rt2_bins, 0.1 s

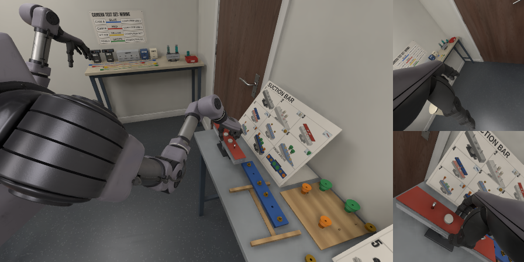R 609 -325 78, 0 -1 -100, 59 -81 1, 45, tips 15 16 124, 23 76 125, 5 76 125, -12 43 55, -28 40 51. L 592 425 346, 0 0 -100, -100 0 0, 96, tips 15 12 123, 26 -105 124, 5 -106 125, -16 -106 122, -40 -102 103. Base. Camera -51 -409 623, 74 27 -62, 35 -94 1

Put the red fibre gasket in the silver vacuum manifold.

0 128 128 128 128 128 128 139 128 125 128 128 130 128 128 130 128 128 128 128 128 128 128 128 128 128 128 128 128 0 128 128 128 128 128 128 128 128 128 128 128 128 128 128 128 128 128 128
